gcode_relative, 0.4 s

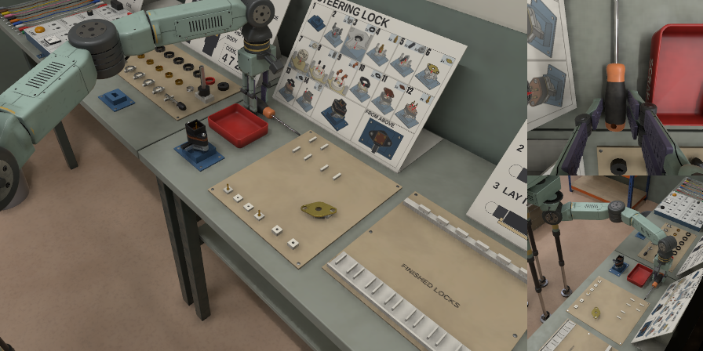R 897 2 27, 1 0 -100, -99 11 -1, 38. Base. Camera 154 -678 682, 55 49 -68, 66 -75 0

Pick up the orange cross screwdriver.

G91 G1 X0.2 Y-0.1 Z-1.6 A0.0 B0.0 C0.0 S19.6
